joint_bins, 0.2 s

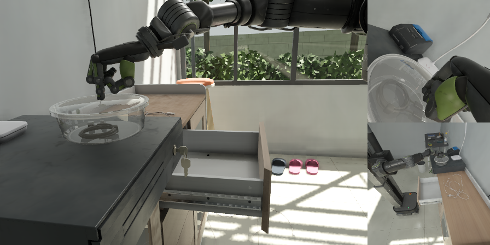R joints 99 0 75 56 63 37 -127, 659 185 310, 31 15 -94, 85 39 34, 0, tips 23 46 75, 21 53 110, 6 50 71, -12 47 64, -27 43 58. Torso joints 688. Camera 377 673 409, 23 -93 -29, -97 -22 -4

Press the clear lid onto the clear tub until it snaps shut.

127 127 127 127 127 127 129 0 128 128 128 128 128 128 128 128 128 128 128 128 128 128 128 128
